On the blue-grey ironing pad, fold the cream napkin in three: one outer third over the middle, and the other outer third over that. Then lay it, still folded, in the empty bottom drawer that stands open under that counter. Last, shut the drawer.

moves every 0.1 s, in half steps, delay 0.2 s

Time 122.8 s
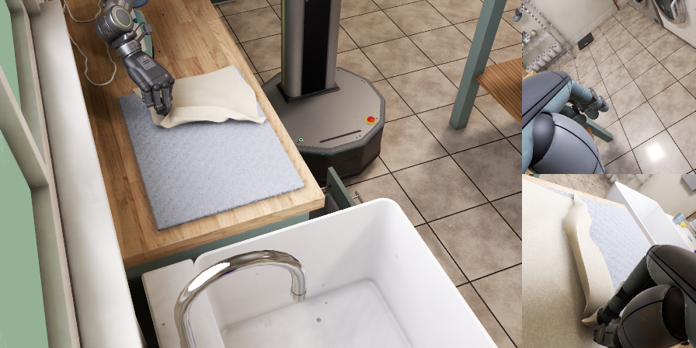C547 R427745536500598482579489440000t518545649i520562650m507552588r489548579l474547571e415676639 L676718578500600500466500594114t518513647i525376648m505376649r485375645l467377622e659706677

Rt501509497i501491497m500500497r500500497l501500497
Rt502512496i502487496m500500496r500500496
hold
Rt502512496m500500496r500500497l501501497
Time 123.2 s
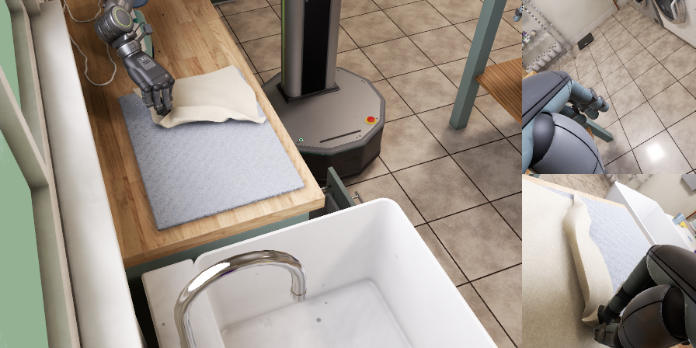C547 R427745536500598482579489440000t517546648i520562650m507552587r489548577l475547570e415676639 L676718578500600500466500594114t518513647i525376648m505376649r485375645l467377622e659706677

Rm500500496r500500497
Rm500500496r500500497l501501497
Rm500500496r499500497l500500497
Rm500500496r499501497
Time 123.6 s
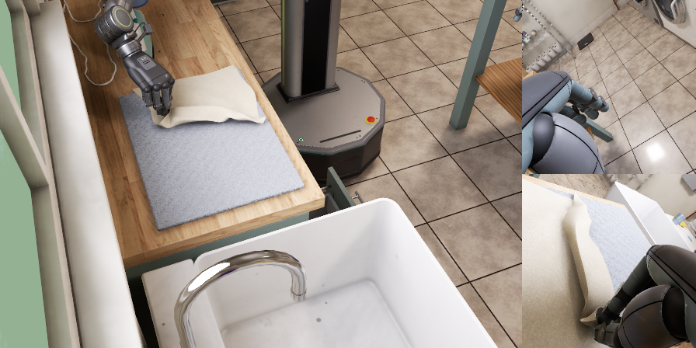C547 R427745536500598482579489440000t517546648i520561650m507552582r489548573l475548566e415676639 L676718578500600500466500594114t518513647i525376648m505376649r485375645l467377622e659706677

Rr500501497l500500497
Rm500501497r500501497
Rr500501497l500501498
Rm500501498
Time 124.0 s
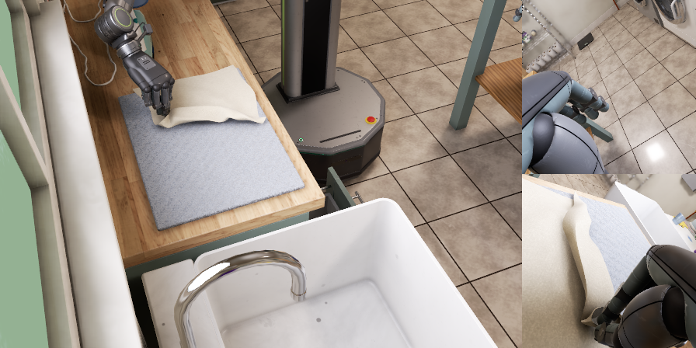C547 R427745536500598482579489440000t517546648i520561650m507552577r488549570l475548563e415676639 L676718578500600500466500594114t518513647i525376648m505376649r485375645l467377622e659706677

Rm500501498r499501498l500501499
Rr499502499l500501499
hold
hold
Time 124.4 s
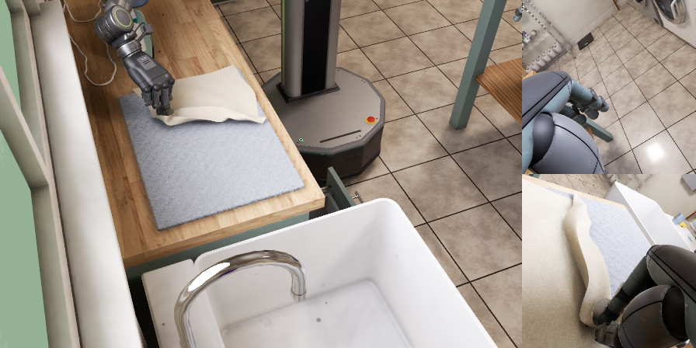C547 R427745536500598482579489440000t517546648i520561649m507553575r488550567l474549561e415676639 L676718578500600500466500594114t518513647i525376648m505376649r485375645l467377622e659706677

hold
hold
hold
hold
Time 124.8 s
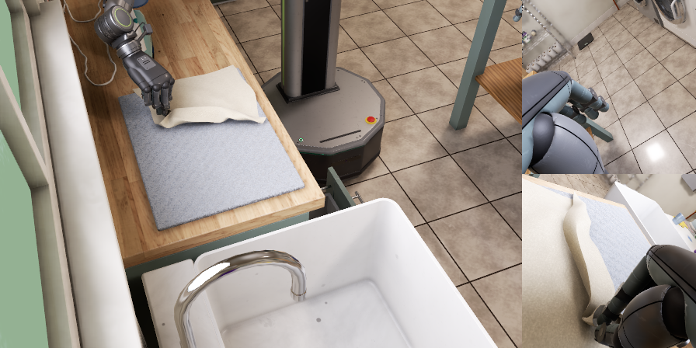C547 R427745536500598482579489440000t517546648i520561649m507554574r488551567l474550561e415676639 L676718578500600500466500594114t518513647i525376648m505376649r485375645l467377622e659706677

hold
hold
R498488504504510500500
R494482506506520500500
R490476507510530499500
